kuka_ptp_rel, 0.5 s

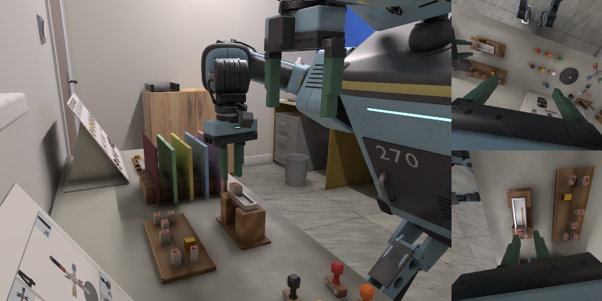R joints -28 125 66 127 103 -81 153, 417 -236 134, 0 0 -100, 100 8 0, 27. L joints 141 9 -72 91 -71 110 -92, 432 -6 312, 0 0 -100, 0 100 0, 110. Torso joints 311. Base. Camera 735 349 365, -45 -86 -26, -89 46 -1

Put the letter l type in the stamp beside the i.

R: PTP_REL {A1 -2.34, A2 -0.55, A3 0.92, A4 -5.36, A5 -0.87, A6 -1.02, A7 -24.63}
R: GRIP(26.9)
L: PTP_REL {A1 -0.07, A2 0.04, A3 -0.03, A4 0.09, A5 -0.03, A6 -0.05, A7 0.02}
